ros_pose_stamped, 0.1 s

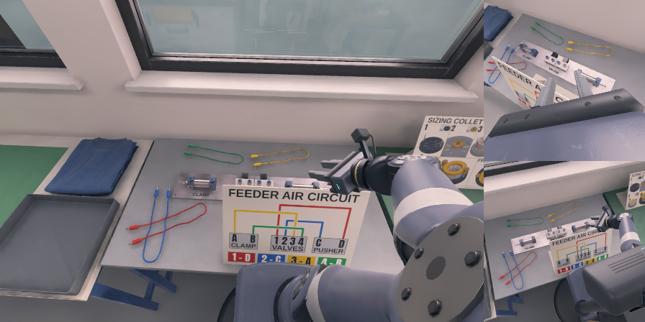R 368 -32 325, 58 42 -70, 66 -75 9, 40. Base. Camera 16 158 781, 63 4 -78, 6 -100 0
pose: {position: {x: 0.3677, y: -0.0321, z: 0.3255}, orientation: {x: -0.856, y: -0.341, z: -0.376, w: 0.098}}
gripper: {position: 0.0399}
base: {forward: 0.0000, left: 0.0000, turn_left: 0.000}

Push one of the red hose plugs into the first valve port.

pose: {position: {x: 0.3827, y: 0.0194, z: 0.3199}, orientation: {x: -0.837, y: -0.386, z: -0.365, w: 0.133}}
base: {forward: 0.0003, left: -0.0001, turn_left: 0.000}
